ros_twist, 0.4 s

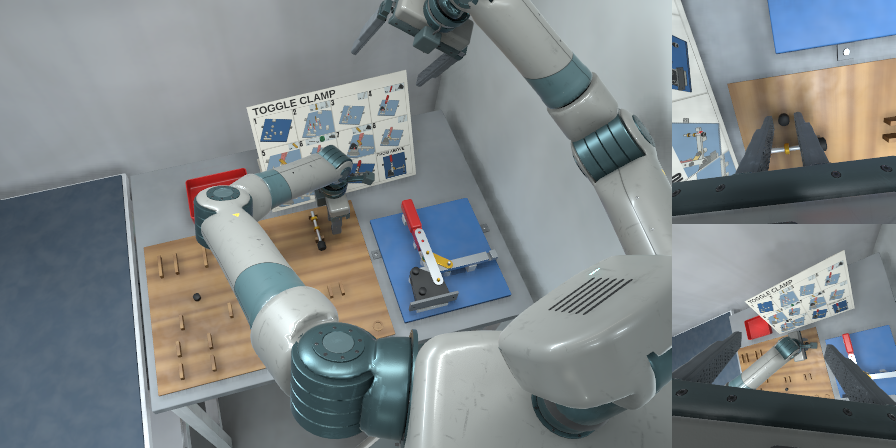R 683 221 557, 23 43 -87, -2 -89 -45, 128. L 636 326 27, 0 0 -100, -92 -38 0, 32. Camera -100 211 1292, 50 8 -86, 13 -99 -1

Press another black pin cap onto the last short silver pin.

right_twist: {linear: {x: 0.000, y: 0.000, z: 0.000}, angular: {x: 0.00, y: 0.00, z: 0.00}}
right_gripper: {position: 0.128}
left_twist: {linear: {x: 0.000, y: 0.000, z: -0.012}, angular: {x: 0.00, y: 0.00, z: 0.00}}
left_gripper: {position: 0.032}
